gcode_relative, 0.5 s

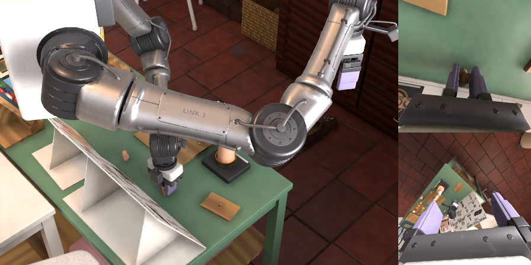R 590 -122 560, 0 0 -100, 0 -100 0, 94. L 208 67 26, 0 0 -100, 66 -75 0, 22. Camera 157 -1083 1350, 9 71 -69, 99 -14 -2

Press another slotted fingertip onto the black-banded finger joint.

T2 G91 G1 X2.1 Y0.5 Z16.1 A0.0 B0.0 C0.5 S0.0
